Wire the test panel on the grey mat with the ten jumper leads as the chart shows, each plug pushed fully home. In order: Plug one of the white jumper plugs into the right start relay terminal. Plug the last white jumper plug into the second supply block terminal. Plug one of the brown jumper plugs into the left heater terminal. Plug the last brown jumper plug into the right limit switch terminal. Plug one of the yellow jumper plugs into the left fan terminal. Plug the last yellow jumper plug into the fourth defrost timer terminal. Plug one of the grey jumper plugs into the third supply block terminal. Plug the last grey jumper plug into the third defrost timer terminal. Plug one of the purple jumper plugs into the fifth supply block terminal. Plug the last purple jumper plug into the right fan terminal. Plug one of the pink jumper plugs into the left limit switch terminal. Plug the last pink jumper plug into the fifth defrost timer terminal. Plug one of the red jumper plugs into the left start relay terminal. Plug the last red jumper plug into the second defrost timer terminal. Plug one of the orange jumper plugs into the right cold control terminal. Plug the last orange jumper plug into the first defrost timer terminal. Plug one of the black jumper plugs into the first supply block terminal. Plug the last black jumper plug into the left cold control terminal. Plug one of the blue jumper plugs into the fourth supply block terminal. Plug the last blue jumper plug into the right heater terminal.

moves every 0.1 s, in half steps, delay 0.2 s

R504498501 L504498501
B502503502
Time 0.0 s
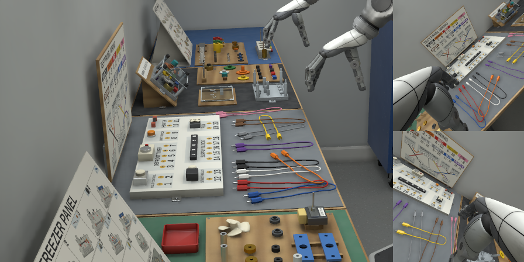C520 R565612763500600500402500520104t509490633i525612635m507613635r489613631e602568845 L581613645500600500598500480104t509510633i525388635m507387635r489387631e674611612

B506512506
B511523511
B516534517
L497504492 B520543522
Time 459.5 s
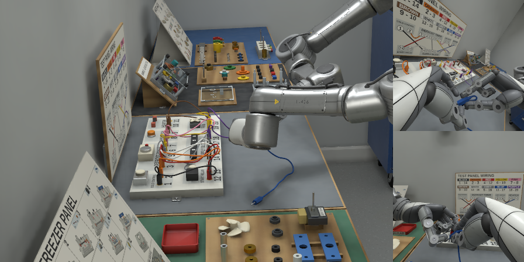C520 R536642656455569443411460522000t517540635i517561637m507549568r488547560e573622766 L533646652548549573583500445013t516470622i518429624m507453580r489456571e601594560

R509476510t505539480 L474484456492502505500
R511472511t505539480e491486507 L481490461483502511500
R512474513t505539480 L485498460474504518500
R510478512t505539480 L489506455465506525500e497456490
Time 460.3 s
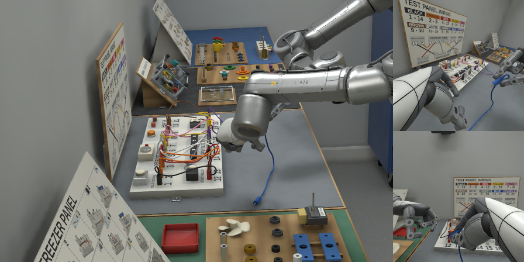C520 R539634660455569443411460522000t517540635i517561637m507549568r488547560e572619769 L524647632538577552581500441013t516470622i518429624m507453580r489456571e601583557

Rt505539480 L506538462457506533500
Rt505539480 L509542465459506534500
Rt505539480 L509540471462506532500
Rt505539480 L510540480468506528500
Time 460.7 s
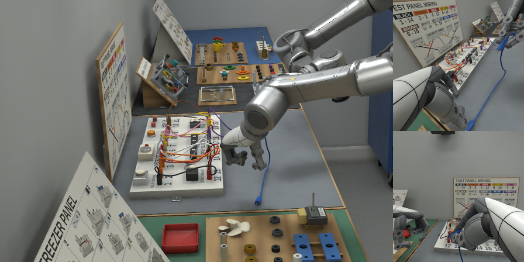C520 R539634660455569443411460522000t517540635i517561637m507549568r488547560e571619769 L524656621519596522578500437013t516470622i518429624m507453580r489456571e604576554

Rt505539480 L509536488479504522500
Rt505539480 L507532494486502514500
Rt505539480 L503518499
Rt505539480 L502506501
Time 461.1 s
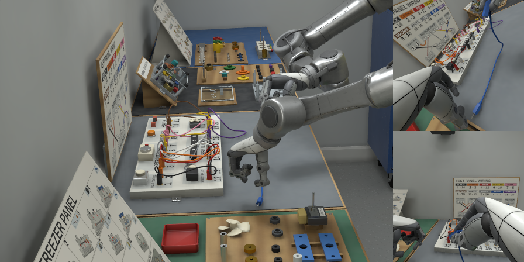C520 R539634660455569443411460522000t517540635i517561637m507549568r488547560e571619769 L525665615501600502575500434013t516470622i518429624m507453580r489456571e609578552

Rt505539480
Rt505539480
Rt505539480 L506498502500498500500
Rt505539480 L509502504500488500500
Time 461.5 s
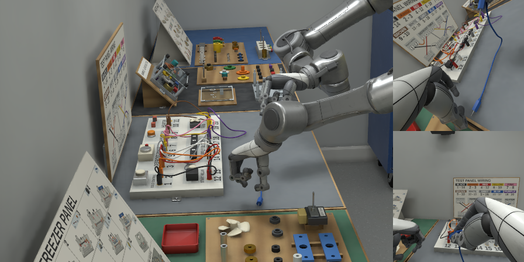C520 R539634660455569443411460522000t517540635i517561637m507549568r488547560e571619769 L524667615500600500575500434013t516470622i518429624m507453580r489456571e609581552

Rt505539480 L514508503500476500500
Rt505539480 L518518505500462500500
Rt505539480 L519524505500452500500
Rt505539480 L516524504499452502500
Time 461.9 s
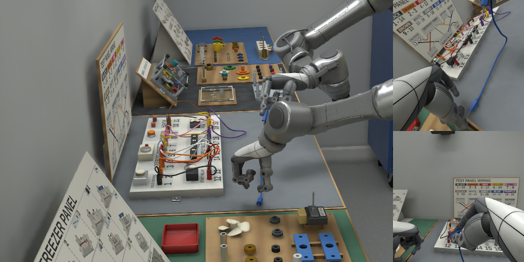C520 R539634660455569443411460522000t517540635i517561637m507549568r488547560e571619769 L526668615500600500583500444013t516470622i518429624m507453580r489456571e612584551

Rt505539480 L511522504499460502500
Rt505539480 L509524504499472502500
Rt505539480 L507524503500484500500
Rt505539480 L506520502
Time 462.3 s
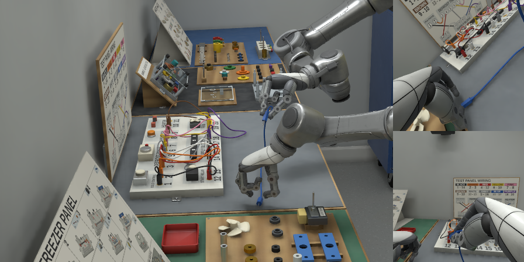C520 R539634660455569443411460522000t517540635i517561637m507549568r488547560e571619769 L529674616500600501596500474013t516470622i518429624m507453580r489456571e618599552

Rt505539480 L503516503498498499500
Rt505539480 L503508503
Rt505539480 L501502503499500502500
Rt505539480
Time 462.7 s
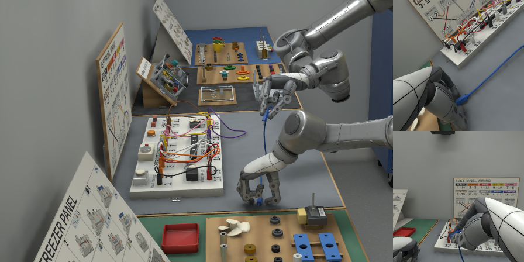C520 R539634660455569443411460522000t517540635i517561637m507549568r488547560e571619769 L530678616500600500598500479013t516470622i518429623m507453580r489456571e619604554

Rt505539480
Rt505539480 Lt500499500i500501500
Rt505539480 Lt501496501i501504501
Rt505539480i509457476
Rt505539480 Lt501496500i501505500
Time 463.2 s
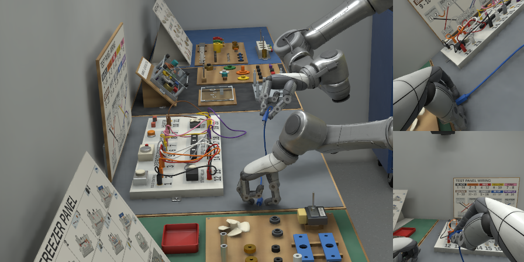C520 R539634660455569443411460522000t517540635i517561637m507549568r488547560e571619769 L529678616500600500598500479012t516469622i518430623m507453580r489456571e620605554

Rt505539480 Lt501495500i500506500
Rt505539480 Lt501495500i500506500
Rt505539480 Lt501495500i500505500
Rt505539480 Lt500499500i500503500
